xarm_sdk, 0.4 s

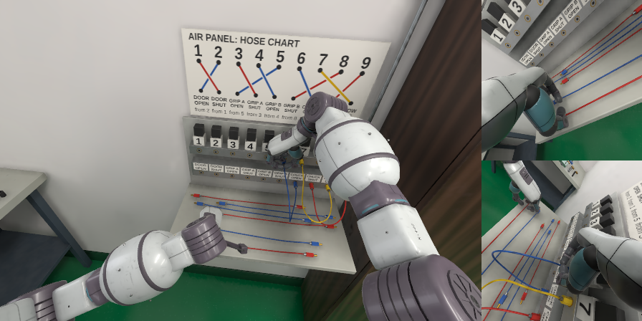R 871 27 214, 25 -12 -96, -26 95 -19, 0, tips 24 48 134, 27 67 136, 9 54 93. L 606 168 42, 1 19 -98, -87 -48 -10, 3, tips 24 -41 133, 27 -75 135, 9 -54 93. Base. Camera 276 -102 708, 70 35 -63, 48 -88 4
right.set_servo_cartesian([871.1, 27.4, 213.7, -168.9, 12.1, -162.1])
right.set_gripper_position(0)
right.move_thumb(24.0, 47.5, 133.6)
right.move_index(27.4, 66.8, 136.2)
right.move_middle(8.5, 54.4, 92.6)
left.set_servo_cartesian([606.3, 167.7, 41.5, -174.0, 9.4, -60.4])
left.set_gripper_position(24)
left.move_thumb(24.1, -41.1, 133.4)
left.move_index(26.5, -75.3, 135.4)
left.move_middle(8.5, -54.4, 92.8)
base.move(0.0, 0.0, 0.0)

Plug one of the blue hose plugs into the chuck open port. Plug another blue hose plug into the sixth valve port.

right.set_servo_cartesian([883.8, 33.0, 213.9, -168.9, 12.1, -162.1])
right.move_thumb(25.2, 53.6, 131.0)
right.move_index(29.0, 60.1, 132.5)
right.move_middle(8.5, 53.9, 90.1)
left.set_servo_cartesian([606.4, 167.9, 41.6, -174.0, 9.4, -60.4])
left.move_index(26.6, -75.7, 135.1)
left.move_middle(8.5, -54.5, 93.0)
base.move(-0.3, -0.1, 0.0)
